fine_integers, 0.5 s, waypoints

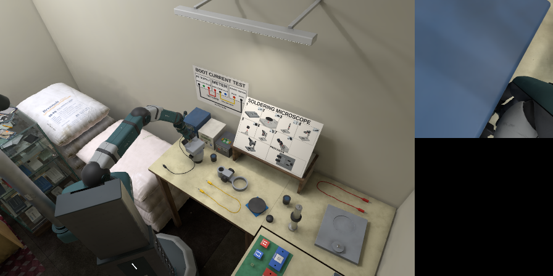R 572 -434 852, 63 19 -75, -62 -45 -64, 2, tips 17 34 106, 19 57 108, 7 45 63. Base. Camera -743 -348 2156, 68 -13 -72, -27 -96 -9
57183,-43362,85196,-22172,12441,-6627,167,1701,3437,10643,1877,5677,10823,663,4530,6316,0,0,0

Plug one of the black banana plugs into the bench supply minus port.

57495,-43822,85303,-22171,12416,-6646,40,1940,5308,9542,2262,3772,9420,664,4540,6318,7,0,0
